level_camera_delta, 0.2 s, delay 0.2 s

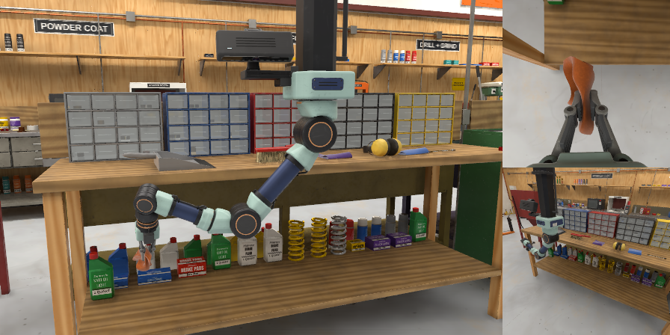R -350 484 1236, -15 91 38, 94 0 35, 11. Base. Camera 1132, 0 15 99, 100 1 0

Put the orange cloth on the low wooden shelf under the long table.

R506515520501499500496
